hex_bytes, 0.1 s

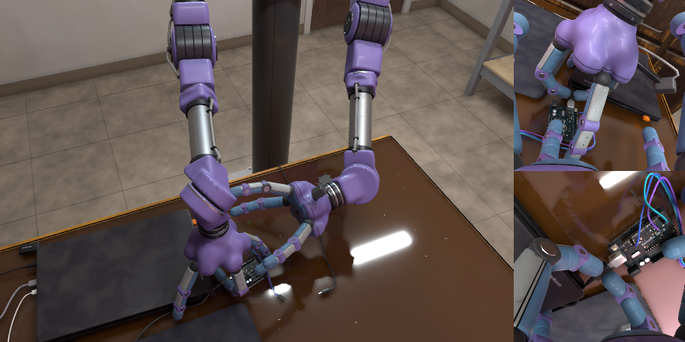R -66 893 504, 7 99 -9, 63 -11 -77, 5, tips 0 -8 162, 117 4 175, 1 17 161, -121 0 175. L -5 790 559, -90 16 -42, -29 -91 29, 186, tips 0 110 179, 110 0 179, 0 -96 186, -110 0 179. Camera 904, 0 73 69, 100 -1 0

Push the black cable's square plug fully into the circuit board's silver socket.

8117FA7FE800800800FFF800800800800800800800800800800800800800800800800800800000800800800800800800804820809800800800
